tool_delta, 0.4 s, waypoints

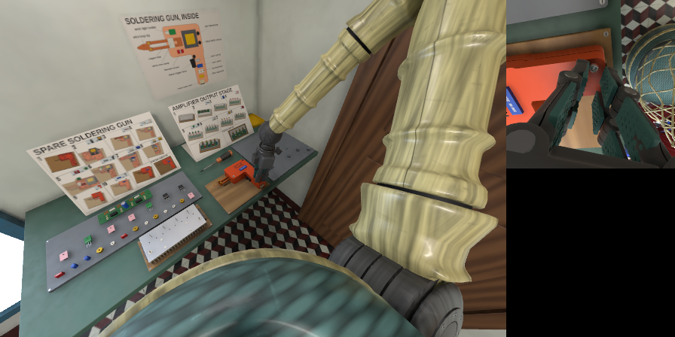R 31 581 494, -13 99 -4, 27 0 -96, 16. Base. Head -27 47. Camera 1454, 0 73 68, 100 0 0

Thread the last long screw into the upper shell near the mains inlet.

R506511500486500404499 B500500500 E501500
